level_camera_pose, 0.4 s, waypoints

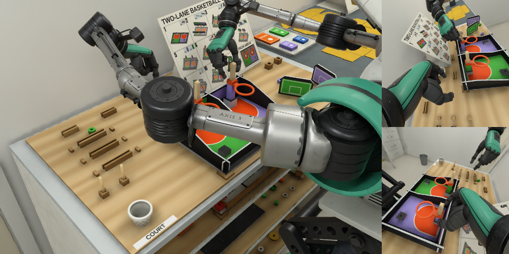R 123 563 996, 30 90 -31, -73 1 -69, 27, tips 15 17 124, 15 76 125, 7 44 74, -10 40 66, -21 39 60. L -117 522 859, 22 97 -12, -47 0 -88, 29, tips 15 -16 124, 15 -77 126, 6 -43 74, -10 -40 66, -21 -39 60. Base. Camera 707, 0 62 78, 100 0 0
R531641499530590469427501431027t500500500i500500500m500500500r500500500l500500500 L471630465522597488453500412029t500500500i500500500m500500500r500500500l500500500 B500500500

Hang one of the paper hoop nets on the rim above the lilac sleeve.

R528629503530590468426500432028t500499500 L471630465522597488453500412030t499501500
